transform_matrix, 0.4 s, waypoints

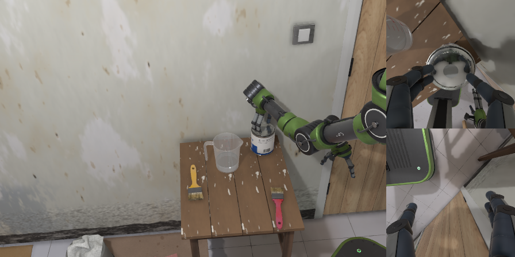R 363 -221 629, 0 0 -100, 100 0 0, 126, tips 0 -75 146, 12 74 147, -12 74 147. L 663 -40 863, 1 1 -100, 0 -100 -1, 61, tips 0 39 145, 12 -39 146, -12 -40 146. Camera -145 1138 2058, 56 -52 -64, -73 -68 -9
right matrix: 0.000 1.000 -0.002 0.363 1.000 0.000 0.000 -0.221 0.000 -0.002 -1.000 0.629; gripper: 0.126; thumb: 0.000 -0.075 0.146; index: 0.012 0.074 0.147; middle: -0.012 0.074 0.147
left matrix: 1.000 0.003 0.012 0.663 0.003 -1.000 0.007 -0.040 0.012 -0.007 -1.000 0.863; gripper: 0.061; thumb: 0.000 0.039 0.145; index: 0.012 -0.039 0.146; middle: -0.012 -0.040 0.146

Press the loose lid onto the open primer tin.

right matrix: 0.000 1.000 -0.001 0.363 1.000 0.000 0.000 -0.221 0.000 -0.001 -1.000 0.629
left matrix: 1.000 0.003 0.012 0.663 0.003 -1.000 0.007 -0.039 0.012 -0.007 -1.000 0.856; gripper: 0.058; thumb: 0.000 0.038 0.145; index: 0.012 -0.037 0.146; middle: -0.012 -0.037 0.147
